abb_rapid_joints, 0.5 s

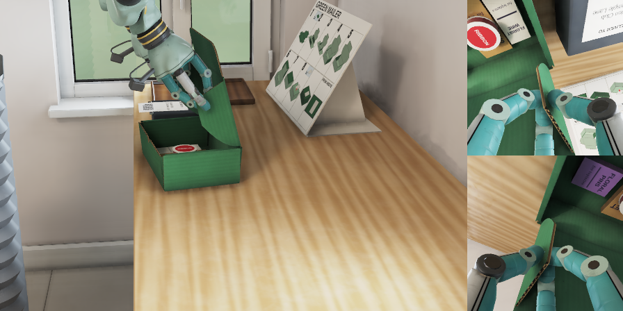R joints 113 21 -122 109 87 -75 37, 583 -98 951, 55 -5 -83, 16 99 5, 0, tips 0 -10 147, 6 4 146, -5 4 146. L joints 103 24 -108 108 88 -90 38, 582 94 950, 55 6 -83, -18 98 -5, 0, tips 0 11 147, 7 -2 146, -4 -4 146. Torso joints 330. Base. Camera 237 -1470 1355, 27 90 -34, 96 -29 0
T_ROB_R: MoveAbsJ [112.6,20.8,-122.3,108.7,86.8,-74.7,37.4], vmax, fine, tool0;
T_ROB_R: g_MoveTo 0.0;
T_ROB_R: Set_thumb [0.0,-9.8,146.9];
T_ROB_R: Set_index [5.6,3.8,145.7];
T_ROB_R: Set_middle [-5.3,4.5,145.7];
T_ROB_L: MoveAbsJ [102.6,24.3,-108.3,108.5,88.5,-89.9,38.5], vmax, fine, tool0;
T_ROB_L: g_MoveTo 0.0;
T_ROB_L: Set_thumb [0.0,11.3,146.6];
T_ROB_L: Set_index [6.8,-2.1,145.9];
T_ROB_L: Set_middle [-4.0,-3.5,145.8];
Set_torso [329.6];
Set_base [0.0,0.0,0.0];

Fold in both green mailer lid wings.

T_ROB_R: MoveAbsJ [110.3,20.4,-125.6,116.8,71.7,-80.1,54.6], vmax, fine, tool0;
T_ROB_R: Set_thumb [0.0,2.5,140.7];
T_ROB_R: Set_index [-7.0,-3.9,137.3];
T_ROB_R: Set_middle [6.8,-3.7,137.4];
T_ROB_L: MoveAbsJ [100.0,24.3,-111.6,116.5,75.8,-94.8,51.7], vmax, fine, tool0;
T_ROB_L: Set_thumb [0.0,-0.3,140.2];
T_ROB_L: Set_index [-7.1,3.7,137.4];
T_ROB_L: Set_middle [8.6,4.7,136.6];
Set_base [0.1,-0.1,0.0];
